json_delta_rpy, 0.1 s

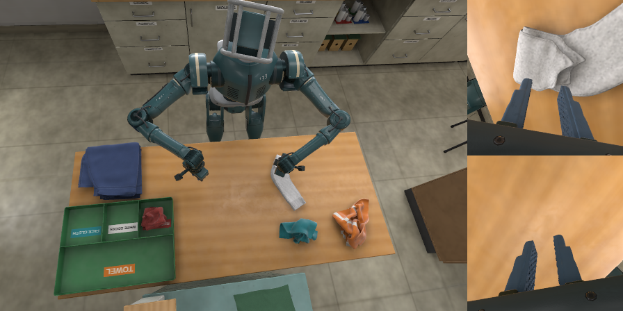R 445 -258 162, 0 0 -100, -71 -71 0, 22. L 402 179 82, -32 19 -93, 81 -46 -37, 32. Base. Camera 828 -223 1323, -37 12 -92, 12 99 8

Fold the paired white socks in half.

{"left": {"position": {"x": -8.1, "y": 5.8, "z": 3.7}, "rotation": {"roll": -2.0, "pitch": -3.3, "yaw": 0.0}}}
